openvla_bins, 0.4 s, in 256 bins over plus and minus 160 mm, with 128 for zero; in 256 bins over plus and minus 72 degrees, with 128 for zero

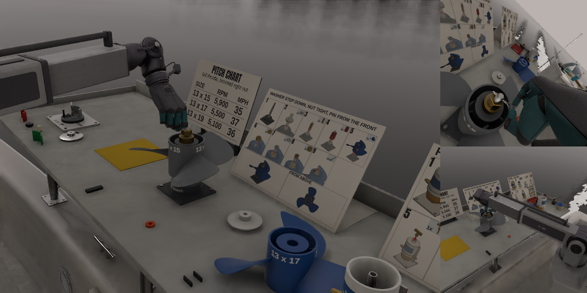R -125 -40 1235, -3 92 40, 62 33 -71, 0, tips 18 35 105, 19 58 104, 7 32 74, -8 29 68, -16 30 59. Base. Camera 1470, 4 -92 -39

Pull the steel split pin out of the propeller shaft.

112 131 116 128 128 128 1 128 128 128 128 128 128 128 128 127 128 128 127 128 128 127 128 128 128
